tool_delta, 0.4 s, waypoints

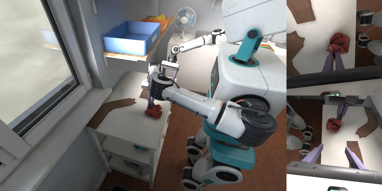R 145 647 859, -31 78 -54, -87 0 49, 90. L 32 683 679, -8 97 -22, 93 -1 -36, 8. Base. Camera 1545, -2 66 75, 100 2 0

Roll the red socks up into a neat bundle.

R493500494500503501500 L521506512500504500499 B500500500
